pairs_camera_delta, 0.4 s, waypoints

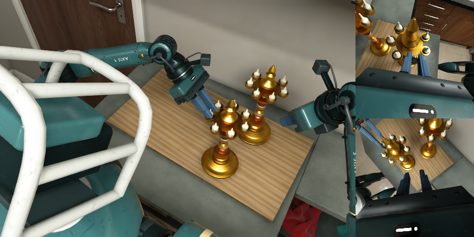R 268 1 749, -25 17 95, 88 -36 30, 26. L 88 -21 870, 60 74 32, -53 66 -53, 16. Base. Camera 927, 0 -63 -78

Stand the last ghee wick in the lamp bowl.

R: position x=+0 y=+0 z=+0 | L: position x=+0 y=+3 z=+4 grip=+15
